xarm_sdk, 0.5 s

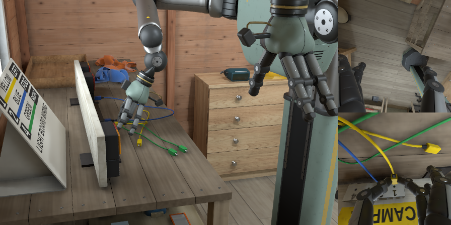R 522 -210 56, 52 -3 -85, 11 99 3, 9, tips 0 -14 145, 23 78 145, 0 12 146, -23 77 145. L 435 469 325, 0 0 -100, 0 -100 0, 126, tips 0 76 145, 23 -101 130, 0 -74 147, -23 -101 130. Base. Camera 889 1013 541, -38 -86 -34, -92 40 1
right.set_servo_cartesian([521.5, -209.8, 56.4, 178.2, 31.7, 173.0])
right.set_gripper_position(58)
right.move_thumb(0.0, -14.3, 144.6)
right.move_index(23.0, 77.6, 144.9)
right.move_middle(0.0, 12.1, 146.3)
right.move_ring(-23.0, 77.4, 144.9)
left.set_servo_cartesian([435.0, 469.4, 324.9, 179.9, 0.1, 0.0])
left.set_gripper_position(850)
left.move_thumb(0.0, 75.5, 145.0)
left.move_index(23.0, -101.3, 130.4)
left.move_middle(0.0, -74.1, 146.5)
left.move_ring(-23.0, -101.3, 130.4)
base.move(0.0, 0.0, 0.0)

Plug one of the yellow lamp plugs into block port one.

right.set_servo_cartesian([528.1, -212.6, 55.1, 178.2, 31.5, 172.6])
right.set_gripper_position(0)
right.move_thumb(0.0, -4.7, 140.9)
right.move_index(23.0, 78.3, 144.7)
right.move_middle(0.0, -3.4, 139.9)
right.move_ring(-23.0, 77.0, 145.0)
left.set_servo_cartesian([435.0, 469.3, 325.1, 179.9, 0.1, 0.0])
left.move_thumb(0.0, 75.7, 144.9)
left.move_index(23.0, -103.0, 128.7)
left.move_ring(-23.0, -103.0, 128.7)
